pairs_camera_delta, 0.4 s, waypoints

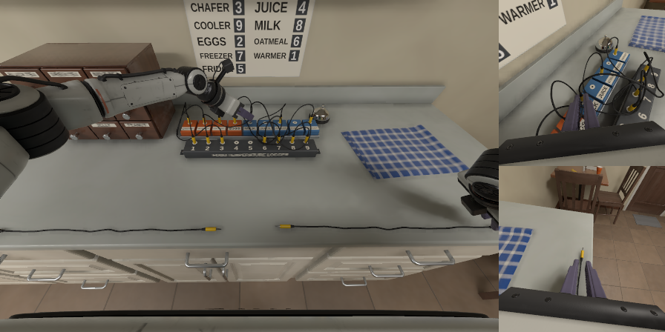R 578 128 417, 70 46 54, -1 77 -64, 17. L -3 -184 650, 54 10 84, 65 58 -49, 9. Base. Head 0 50. Camera 450, 0 -64 -77

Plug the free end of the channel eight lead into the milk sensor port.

L: position x=-4 y=+0 z=+2 grip=-9 | base forward=+0 left=+0 turn_left=+0.0
